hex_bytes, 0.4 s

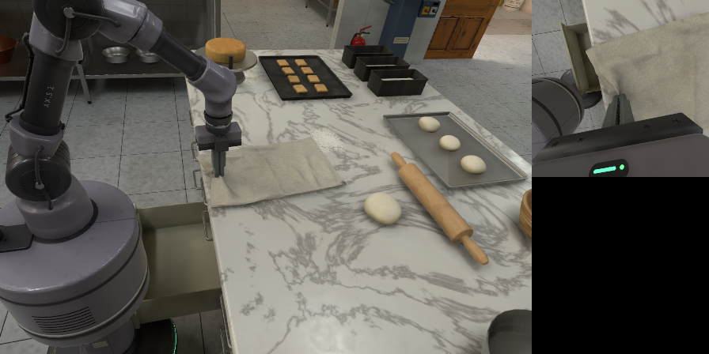R -75 628 737, 0 100 0, 95 0 33, 3. Camera 1533, 6 65 76, 100 -9 0

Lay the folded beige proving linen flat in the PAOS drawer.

801805578800800800F68
